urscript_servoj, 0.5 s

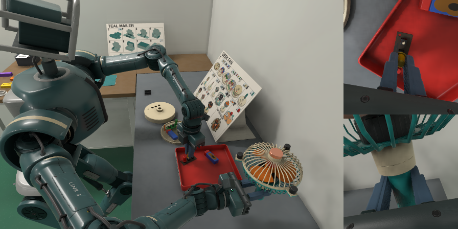R joints 91 56 -121 100 -38 -47 -46, 643 -280 127, 99 13 1, 13 -99 -1, 29. L joints 101 2 -110 78 105 -74 98, 464 -50 46, 0 0 -100, 44 -90 0, 10. Torso joints 305. Base. Camera 332 -642 673, 8 80 -59, 100 -10 1
servoj([1.5969, 0.9738, -2.1187, 1.7423, -0.6658, -0.8250, -0.7989]) # right
rq_move(189) # right
servoj([1.7619, 0.0263, -1.9145, 1.3527, 1.8408, -1.2932, 1.7153]) # left
rq_move(231) # left
set_torso([0.305])
set_base([0.000, 0.000, 0.0000])

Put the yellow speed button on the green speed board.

servoj([1.5989, 0.9750, -2.1181, 1.7446, -0.6650, -0.8256, -0.8008]) # right
rq_move(255) # right
servoj([1.8708, 0.2209, -1.8860, 1.5630, 1.8769, -1.3412, 1.7229]) # left
rq_move(254) # left
set_base([0.000, 0.000, -0.0001])
